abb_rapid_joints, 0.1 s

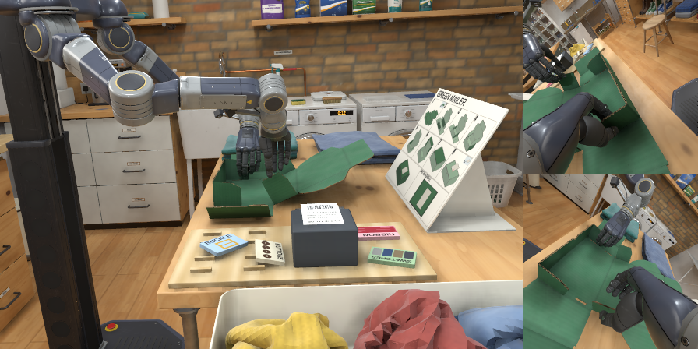R joints 30 65 -69 45 94 -80 -82, 578 -174 960, -2 -1 -100, 1 100 -1, 36, tips 15 21 124, 21 72 126, 4 72 125, -12 73 122, -28 75 109. L joints 32 49 -76 66 83 -69 -66, 482 65 889, -7 -1 -100, -2 100 0, 0, tips 15 -41 124, 22 -53 125, 6 -53 126, -12 -48 120, -27 -49 110. Torso joints 695. Base. Camera 627 -1327 1283, -6 96 -28, 100 5 -5
T_ROB_R: MoveAbsJ [30.0,64.6,-68.6,44.9,93.7,-80.3,-82.4], vmax, fine, tool0;
T_ROB_R: g_MoveTo 35.8;
T_ROB_R: Set_thumb [15.1,21.3,124.2];
T_ROB_R: Set_index [21.1,71.9,125.5];
T_ROB_R: Set_middle [4.0,72.2,125.4];
T_ROB_R: Set_ring [-12.2,73.3,121.8];
T_ROB_R: Set_little [-27.6,75.1,108.8];
T_ROB_L: MoveAbsJ [32.2,48.8,-76.1,65.6,83.0,-69.3,-65.6], vmax, fine, tool0;
T_ROB_L: g_MoveTo 0.0;
T_ROB_L: Set_thumb [14.8,-40.9,123.7];
T_ROB_L: Set_index [21.8,-52.7,124.7];
T_ROB_L: Set_middle [5.8,-53.2,125.8];
T_ROB_L: Set_ring [-11.7,-47.6,119.9];
T_ROB_L: Set_little [-27.0,-49.1,109.7];
Set_torso [694.5];
Set_base [0.0,0.0,0.0];

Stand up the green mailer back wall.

T_ROB_R: MoveAbsJ [29.3,63.8,-70.1,42.4,94.7,-78.6,-84.7], vmax, fine, tool0;
T_ROB_R: Set_thumb [15.1,20.7,124.4];
T_ROB_R: Set_index [21.0,72.1,125.6];
T_ROB_R: Set_middle [4.0,71.8,125.0];
T_ROB_R: Set_ring [-12.2,73.4,121.8];
T_ROB_R: Set_little [-27.5,74.9,108.8];
T_ROB_L: MoveAbsJ [31.9,48.5,-76.2,64.6,82.7,-68.7,-66.2], vmax, fine, tool0;
T_ROB_L: Set_thumb [16.3,-67.9,110.7];
T_ROB_L: Set_index [20.4,-42.0,120.3];
T_ROB_L: Set_middle [4.7,-38.0,116.8];
T_ROB_L: Set_ring [-11.7,-47.5,119.8];
T_ROB_L: Set_little [-27.1,-49.0,109.7];
Set_base [0.0,-0.1,0.0];
